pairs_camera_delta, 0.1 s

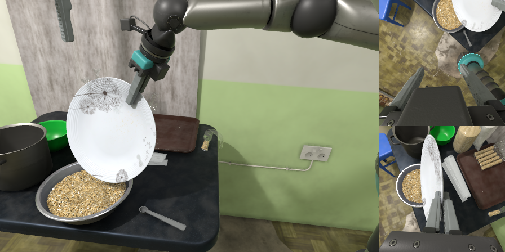R -140 -67 585, -47 61 63, 54 -37 76, 6. L -190 -107 271, -5 88 46, 77 -26 58, 80. Camera 510, 5 -88 -47

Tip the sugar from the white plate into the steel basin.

R: position x=+13 y=+1 z=+5 rotation rx=-4.2 ry=+4.8 rz=+5.4 grip=-5 | L: position x=+1 y=-1 z=+0 rotation rx=+0.1 ry=-0.1 rz=+0.2
